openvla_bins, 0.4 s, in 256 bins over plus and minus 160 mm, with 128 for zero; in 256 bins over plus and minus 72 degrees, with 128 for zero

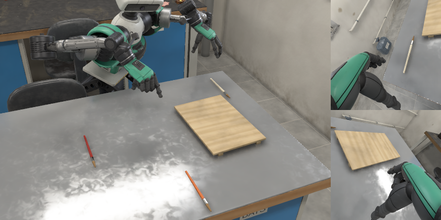R -69 -71 1385, 6 77 63, 87 27 -42, 72, tips 15 -12 123, 15 106 124, 6 44 74, -10 41 66, -21 39 60. L 184 -261 1688, 0 82 57, -92 -23 33, 96, tips 15 12 123, 21 -106 124, 4 -106 125, -13 -107 122, -28 -104 102. Camera 861, 0 -82 -57

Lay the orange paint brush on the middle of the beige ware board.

144 127 108 149 157 131 190 128 128 128 128 128 128 128 128 128 128 128 128 128 128 128 128 128 128 128 128 128 255 128 128 128 128 128 128 128 128 128 128 128 128 128 128 128
